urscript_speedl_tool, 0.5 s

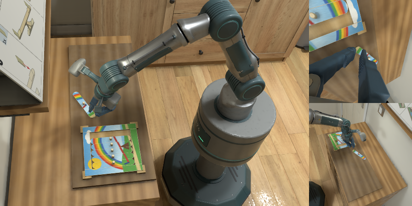R -120 1069 795, -31 94 14, -85 -34 41, 14. Camera 1143, 8 78 62, 99 -10 0

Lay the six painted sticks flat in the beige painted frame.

speedl(in_tool([-0.058, 0.091, 0.050, 0.00, -0.22, 0.58]), a=5)
rq_move(215)
